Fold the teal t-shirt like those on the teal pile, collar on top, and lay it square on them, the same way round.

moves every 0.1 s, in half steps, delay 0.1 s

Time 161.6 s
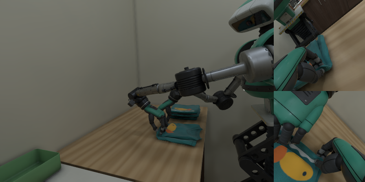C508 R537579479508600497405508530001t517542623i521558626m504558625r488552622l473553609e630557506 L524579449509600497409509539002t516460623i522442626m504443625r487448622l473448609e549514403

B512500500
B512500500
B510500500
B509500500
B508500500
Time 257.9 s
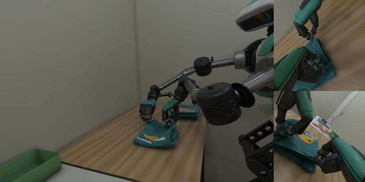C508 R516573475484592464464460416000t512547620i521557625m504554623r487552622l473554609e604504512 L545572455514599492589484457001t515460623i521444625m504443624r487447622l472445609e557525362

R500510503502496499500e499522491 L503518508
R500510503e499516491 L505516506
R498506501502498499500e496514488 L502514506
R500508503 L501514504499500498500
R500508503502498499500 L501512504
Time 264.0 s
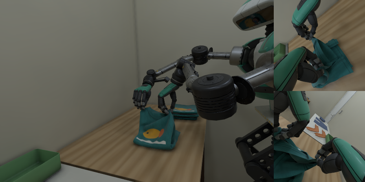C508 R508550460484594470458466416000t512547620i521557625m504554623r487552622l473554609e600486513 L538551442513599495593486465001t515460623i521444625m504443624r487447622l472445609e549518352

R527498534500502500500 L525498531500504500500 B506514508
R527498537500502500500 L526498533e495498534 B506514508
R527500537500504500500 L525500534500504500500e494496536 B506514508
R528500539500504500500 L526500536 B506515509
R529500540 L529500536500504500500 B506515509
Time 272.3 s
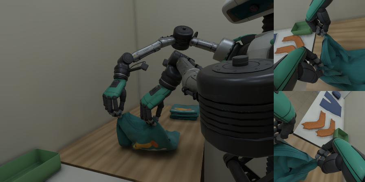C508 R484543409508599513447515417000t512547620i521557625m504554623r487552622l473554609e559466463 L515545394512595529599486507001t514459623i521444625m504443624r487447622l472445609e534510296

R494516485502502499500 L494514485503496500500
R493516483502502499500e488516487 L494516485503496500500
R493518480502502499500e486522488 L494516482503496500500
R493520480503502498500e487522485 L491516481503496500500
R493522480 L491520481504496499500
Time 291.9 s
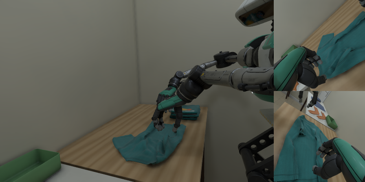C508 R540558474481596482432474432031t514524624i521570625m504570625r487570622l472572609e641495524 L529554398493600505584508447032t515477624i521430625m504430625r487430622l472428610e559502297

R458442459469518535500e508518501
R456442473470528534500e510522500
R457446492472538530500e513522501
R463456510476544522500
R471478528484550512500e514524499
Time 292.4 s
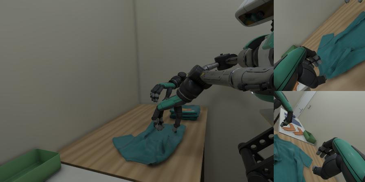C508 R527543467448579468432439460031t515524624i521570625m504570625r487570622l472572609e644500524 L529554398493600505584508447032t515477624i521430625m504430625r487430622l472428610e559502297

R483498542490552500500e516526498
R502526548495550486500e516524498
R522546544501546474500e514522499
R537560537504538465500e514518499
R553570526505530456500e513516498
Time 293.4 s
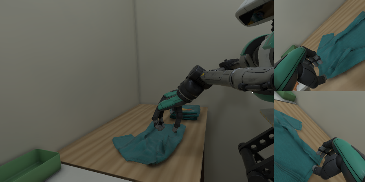C508 R546565481483599499402483509031t515524624i521570625m504570625r487570622l472572609e651508524 L529554398493600505584508447032t515477624i521430625m504430625r487430622l472428610e559502297

R533518494501498482500e502504499
R515506497
R504502499500500497500
hold
hold
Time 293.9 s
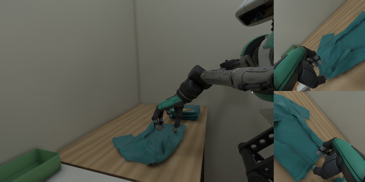C508 R553568481495600500400495508031t515524624i521570625m504570625r487570622l472572609e651508523 L529554398493600505584508447032t515477624i521430625m504430625r487430622l472428610e559502297

R499500498e497510502 L493508525500494500500t500499500e474524526
R498502497 L487518547500490500500r500501500l500501500e452536552
R496504498 L484524556499488498500t500495500i500502500m500502500
R496500498500502500500 L483520555500486500500t500499500
R499504496 L486522549500486500500t500496500i500502500r500501500
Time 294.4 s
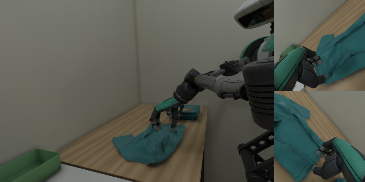C508 R552569480495600500400495508031t515524624i521570625m504570625r487570622l472572609e650510524 L526558408494600504588507453028t515474624i521431625m504431625r487430622l472429610e549509309

R499504496500502500500 L489522545498488501500t500501500l500501500
R499504498 L487522544498488501500
R497506500501502502500 L488524541500488500500t500501500r500501500
R496506498 L487524537500488500500
R496506495500502500500 L489524533500490500500
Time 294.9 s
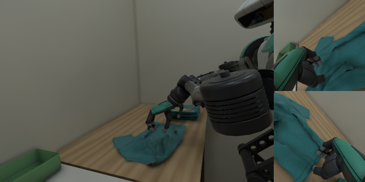C508 R551570479494600501401494510031t515524624i521570625m504570625r487570622l472572609e649511523 L522565419494600502593507464027t515474624i521432625m504432625r487431622l472429610e543516325

R498506497 L488524528500492500500m500501500
R498506497500502500500 L489524523500494500500l500501500
R498508497500504500500 L490522520501494502500t500495499i500502499
R499510496 L493522517501492502500t500501500i500499500r500501500
R498508497501502502500 L496522515500492500500t500496500i500502500m500501500
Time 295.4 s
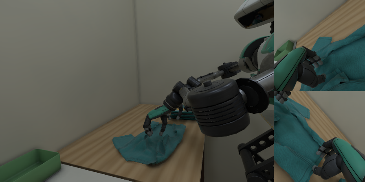C508 R551572478494600501401494512031t515524624i521570625m504570625r487570622l472572609e648513523 L519571426493600502595507471024t515472624i521433625m504433625r487432622l472430610e541520333

R498508497501502502500 L498522511500494500500t500502501i500500501e499504518
R498508497500502500500 L499520506500496500500t500498500i500501500
R499508496500502500500 L498516504t500502500
R500510497500502500500 L501518502500498500500
R499510498500502500500 L503514500
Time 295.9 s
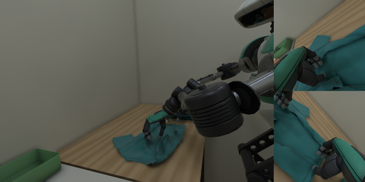C508 R550575478494600501401494514031t515524624i521570625m504570625r487570622l472572609e646514522 L519577429494600501597506475024t515472624i521434625m504434625r487433622l472430610e542522336

R499510498500502500500 L504512499
R500510497 L506510498
R500510497500502500500 L508506497
R500508500 L509504496
R500508500 L509504496
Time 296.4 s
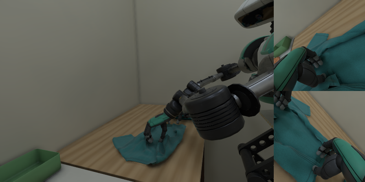C508 R550578477494600501401494516031t515524624i521570625m504570625r487570622l472572609e646516522 L520580428494600501597507475025t515473624i521434625m504434625r487433622l472430610e542523336

R502508499500502500500 L508502497
R500508497 L506502498
R500508497 L506502498
R500506500 L505502496
R500506500 L503502498
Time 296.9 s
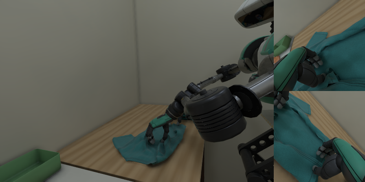C508 R550580477494600502402494517031t515524624i521570625m504570625r487570622l472572609e645517522 L522581428494600501597507475025t515473624i521434625m504434625r487433622l472430610e542524335

R500506500500502500500 L502502499
R502504499 L502502499
L502502499
R500500500
hold
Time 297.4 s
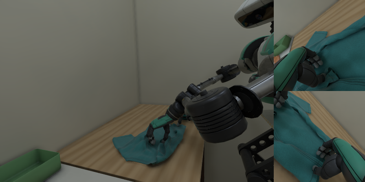C508 R550581477494600502402494518031t515524624i521570625m504570625r487570622l472572609e645517521 L522581427494600501597507475024t515473624i521434625m504434625r487433622l472430610e543524335

Rt501500500
hold
L500498500
R502500499500500503500 L500490500t500501501
R503502500t500500501 L502486499
R501502502 L509488499
L513492498
R500502500 L515498497t500499499
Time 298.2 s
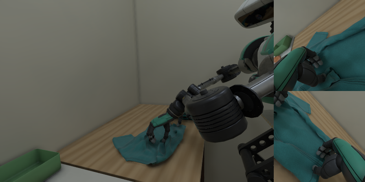C508 R550581477493600501402493518030t515524625i521570625m504570625r487570622l472572609e646518521 L524579427493600501597507475025t515474625i521433625m504434625r487433622l472430610e543524335

L515504497
R500504500t500499500 L510508497
L506510498
L503512500
L500510500
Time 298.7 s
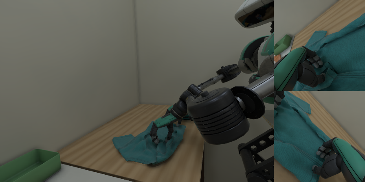C508 R550581477493600501402493518030t515524625i521570625m504570625r487570622l472572609e646518521 L526581426493600501597507475024t515473624i521433625m504434625r487433622l472430610e543525334

R500506500t500499500
hold
Lt500501501
hold
R501504502t501499500
hold
Lt500502500
hold
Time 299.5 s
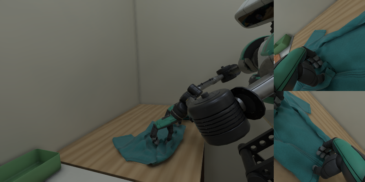C508 R550582477493600501402493518030t515524624i521570625m504570625r487570622l472572609e646518521 L526581426494600501597507475025t515473624i521433625m504434625r487433622l472430610e543525334

hold
R501504502t500502500i500498500m500499500r500496500l500496500 Lt500498500r500504500l501504500
R504504502t501511498i500494499m500497499r500494500l500494500 L501500502501502502500t501491498i500503499m500502499r500506500l501506500
Rt501519495i500490498m500495498 Lt501484496i500507499m500504499
R503504500t501521494i499490497m500494498r500496500l500496500 Lt502479493i500510497m501506498
Ri499492498m500494499r500497500l500497500 Ll500502500
Rr500497500l500497500 L500500500t501491497i500505498m500504499r500502500l500502500
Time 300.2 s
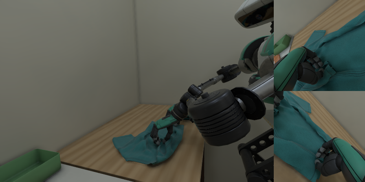C508 R551582477493600501402493518002t516544619i520559623m504563623r487563622l472565609e646518521 L526582426493600502596507475000t516455620i521441623m504439624r487439622l473436610e543525334

Rt500500501i500498500r500497500l500497500 Lt500498500i499503500m500502500l500502500
Rt500502500i500496500m500497500r500497500l500497500 Lt500495499i499505499m500502500r500502500l500502500
Rr500497500 Li499506499m500502500r500502500l500502500
R503500500t501506498i500494498m500496499r500497500l500497500 L503500500t501492497i500507498m500503499r500503500l500503500
Ri500494498r500497500
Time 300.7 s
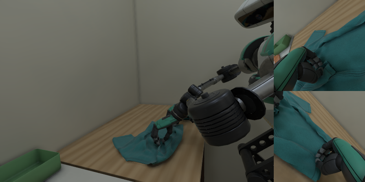C508 R551582477493600501402493518000t516544620i520558624m504559624r487559622l472561609e647518521 L527582426493600502596507475000t516455620i520441624m504442624r487442622l473440610e543525334

Rt501508498i500493498m500497500l501497500 Lt501492497i500508498m500503500r500502500
R502500499t501508497 Ll500501500
R503500498i500492498m500497500r500499500 Lt501491496i500509497r500501500l500501500
Rt501509496i500491497m500496498r500498500l500498500 L502500499t501490496i500509497m500503499r500502500l500502500
R503500500 Li499510497m500503499
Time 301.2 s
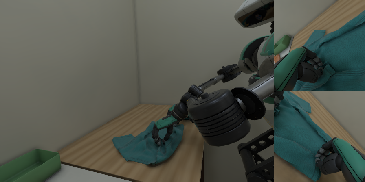C508 R551582477493600501402493518000t517544621i521558625m504558624r487556622l473558609e647518521 L527582426493600502596507475000t516455621i521441625m504443624r487444622l473442610e543525334

Rt500510496i499491497m500496499
Rr500499500 Lm500503499r500501500l500501500
Lt501489496r500501500
Ri500490497m501496499r500499500l500499500 Ll500501500
Rt501510496r500499500 Lt501488495i500511496m500503499r500501500
Rt501511496i500489497 Lm500504499r500501500l500501500
Rr500499500l500499500
Rm500496498r500499500l500499500 Lt501488495r500501500
R502498499t500512495i499488496r500498500l500498500 L500498500l500501500
R502494499m500495498 L500494500
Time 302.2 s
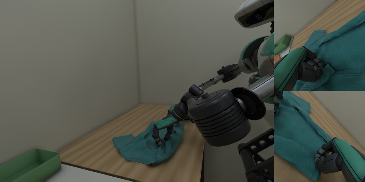C508 R552582477493600501402493518000t517545621i521558625m504556624r487553622l472555609e647517522 L527582426493600502596507475000t516454621i521441625m504445624r487447622l472445610e543525334

R503490500 L500488500i499512496
R503486500 L496482498e493486500
R506482501t501513495 L493480497
R507480500 L492478496t501487495r500501500
R507480500 L492476496
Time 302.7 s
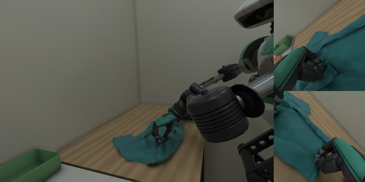C508 R553579477493600501402493518000t517545622i520558626m504554624r487552622l472554609e649516522 L526578426493600502596507475000t516455622i521441625m504445624r487447622l472446610e542523333

R506488501i500487495r500499500l500499500 L495484496m501504498
R503496500 L497494500t501487494i499513495l500501500
Rt500513494
Rm500496499
L500498500
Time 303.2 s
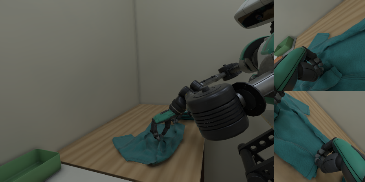C508 R554577477493600501402493518000t517545622i521558626m504554624r487551622l472553609e649515522 L525575426493600502596507475000t516454622i521441626m504445625r487448622l472446610e542522333

R502498499 L498494497498498501500
R502494499500502500500 L495488494498496501500
R503492500t500514494 L493486493501496502500
R503492498500502500500 L490484490501496502500
R503492498500504500500 L490482490501494502500
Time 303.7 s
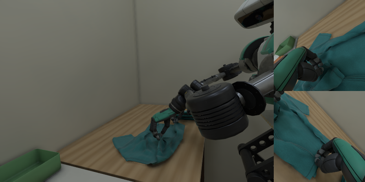C508 R554576477493600501402493519000t517545622i521558626m504553624r487551622l472553609e649515523 L524573424492600502597508477000t516454622i521441626m504445624r487448622l472447610e542521332

R503492498500504500500 L489480488498494501500
R504490499 L486480488498494501500
R504490499500502500500 L486480488500492503500
R504490499500504500500 L485480486501492504500
R504490499500504500500 L484478485501492504500
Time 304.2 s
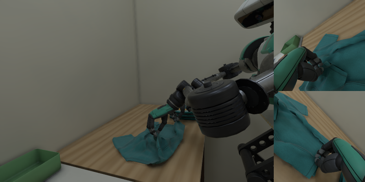C508 R555573477493600501403493522000t517545622i521558626m504553624r487551622l472553609e650514523 L520568421490599501598510483000t516454622i521441626m504445625r487448622l472447610e542519330

R504490499500504500500e498490501 L484480485501490504500
R503490498500504500500 L482484486501490504500
R504490499500504500500 L482486486501492504500
R504492499500504500500 L484488485501492504500
R503492500500504500500 L486486488501492504500
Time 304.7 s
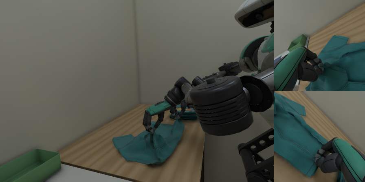C508 R556571476493600502404493526000t517545622i521558626m504553624r487551622l472553609e650513523 L515563417486599501599514491000t516454622i521441626m504445625r487448622l472447610e542517328

R502492499500504500500 L487488489500492503500
R502492499 L487490489500494503500
R502494499500502500500 L489494491500494503500
L494496495
hold
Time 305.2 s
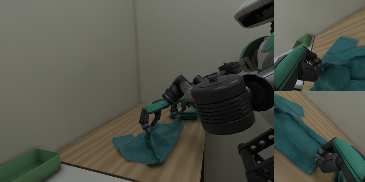C508 R557569476493600502404493528000t517545622i521558626m504553624r487551622l472553609e650513523 L512561414483599500599517498000t516454622i521441626m504445625r487448622l472447610e542516328

hold
hold
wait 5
R497500502 L497502502500498500500
R494502505499502498500 L492506503500496497500
R492502506 L489510505500494497500
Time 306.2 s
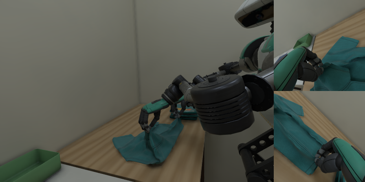C508 R556570477494600502404493529000t517545622i521558626m504553624r487551622l472553609e649513523 L511561415484599500599516499000t516454622i521441626m504445625r487448622l472447610e542517328

R492504506 L487510507500494497500e495498514
R490504507500502497500 L486510508500494497500
R489506508 L485512506499492496500
R486506508499502498500 L485514506501492494500
R487508507499502498500 L483516507501492494500
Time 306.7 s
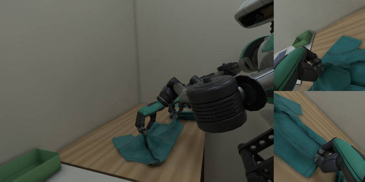C508 R553571479495600501405495530000t517545622i521558626m504553624r487551622l472553609e647514523 L507565417488599499599512506000t516454622i521441626m504445625r487448622l472447610e541518332

R487510507500502497500 L483518507501492494500
R487512507500502497500 L486518508501490494500
R489512505499502498500 L486518508501490494500
R490512507499502498500 L486520505502492496500
R490512507499502498500 L488522504502492496500
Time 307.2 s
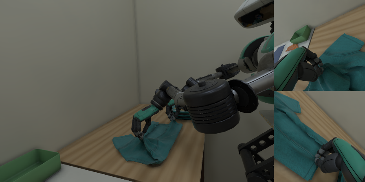C508 R550574481498600501405498532000t517545622i521558626m504553624r487551622l472553609e644515522 L503570419493600499599507514000t516454622i521441626m504445624r487448622l472447610e541520337

R491512504499502498500 L490522503501492494500
R492514503500502497500 L494520505501494494500
R494514505 L494520505500494497500
R495512504500502500500 L492518503500494497500
R495510504500504500500 L494516502500494497500
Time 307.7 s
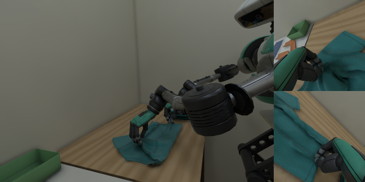C508 R548578482499600500406499534000t517545622i521558626m504553624r487551622l472553609e642517521 L501576420498600499598502520000t516454622i521441625m504445625r487448622l472447610e541522340

R497510502499502498500 L496514501500494497500
R497508500 L496512501500496497500
R498504501 L498506501
hold
hold
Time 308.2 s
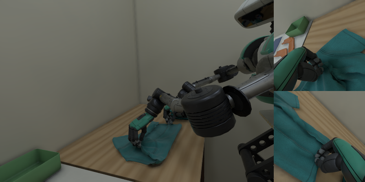C508 R547580482500600500406500534000t517545622i521558626m504553624r487551622l472553609e641518521 L500578420500600500597501523000t516454622i521441625m504445625r487448622l472447610e541524342

hold
R503500498500502500500 L503500498502500499500
R505502496 L507500493
R506502495 L509502491e499494491
R508502497 L509502491
R506502498 L507500493499498498500
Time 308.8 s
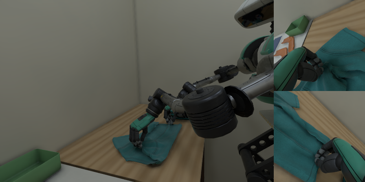C508 R548580481500600500406500535000t517545622i521558626m504553624r487551622l472553609e642518521 L502579419500600500597500523000t516454622i521441625m504445625r487448622l472447610e541523340

R506502498 L506502495
Rt499508497i499490497m500499499r500502500l500502500 Lt501493497i500510497m500503499r500499500l500498500
Rt498498500i499496498m500503500r500505500l500505500 L502502499t500503501i500505499m500499500r500495500l500495500
Rt498491502i500500499m500505501r500508500l500506500 Lt499510503i500501500m500497501r500493500
Rt498490502m500505501l500506500 Lt499511503m500496501l500494500
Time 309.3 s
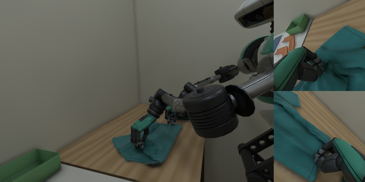C508 R549581481500600500406500535000t517544622i521558626m504554624r487554621l472556609e642518521 L503579418501600500597499524000t516456622i521442626m504445625r487446622l472444610e541523339

Rt499490502i500501500m500504501l500504500 Lt499510502i500499500
Rt499496501m500501500 Lt500504500
hold
Rt500498500i500504500m500503500r500504500l500504500 Lt500501500i500498500m500499500r500498500l500498500
R497498500t500497500m500504500l500505500 L497498500t500503500i500496500m500496500r500496500l500496500
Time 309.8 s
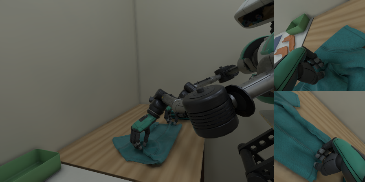C508 R549581481500600500406500535010t515534624i521559625m504559625r487560622l472561609e642518521 L503579418501600500597499524010t515466624i521441626m504441626r487441622l472439610e541523339

R496498501t500498500i500503500m500503500r500503500l500503500 Lt500502500i500497500m500498500r500497500l500497500
R495500504t500494500i500506500m500506500r500506500l500506500 L494500499t500506500i500493500m500493500r500493500l500493500
R495500504t500497500i500503500m500503500r500503500l500502500 L492500499t500502500i500498500m500498500r500498500l500498500
R494496502t500494500i500506500m500506500r500506500l500506500 L492496499t500507500i500494500m500493500r500494500l500494500
R494490502t500498500i500502500m500502500r500502500l500502500 L492492499t500502500i500499500m500499500r500499500l500499500
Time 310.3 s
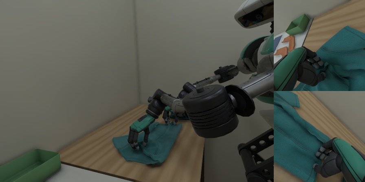C508 R548580482500600500406500535022t515528624i521566625m504566625r487566622l472568609e641518521 L501579417501600500597499524021t515471624i521435625m504435626r487435622l472432610e541523339

R494482505t500496500i500504500m500504500r500504500l500504500 L492486499t500505500i500495500m500496500r500495500l500496500
R494476505r500502500 L493478500501502502500i500497500r500497500
R492468506501496502500 L494470505500506503500
R490462507502492503500e502478506 L495462511500512503500
R485458513502492506500 L496452522500522503500
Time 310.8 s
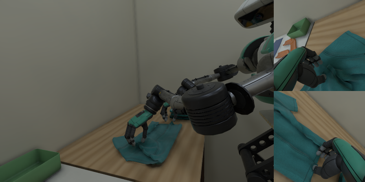C508 R545573483499600501405499533030t514525624i521569625m504570625r487570622l472572609e641515521 L499573419499600500598501519030t515476624i521431626m504431626r487430622l472429610e540520339

R483458515501492504500 L498450528499526506500
R490474510500494503500 L500468520500518503500
R495488504
hold
L499498498
